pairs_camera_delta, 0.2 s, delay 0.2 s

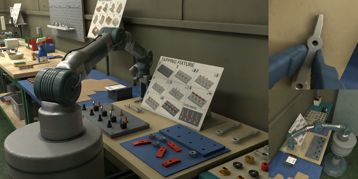R 55 51 1799, -1 95 32, -54 -27 80, 14. Base. Camera 560, -3 -96 -28

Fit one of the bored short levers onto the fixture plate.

position x=-1 y=-9 z=-3 rotation rx=-0.1 ry=-0.2 rz=-0.1 grip=-14 | base forward=+0 left=+0 turn_left=+0.0
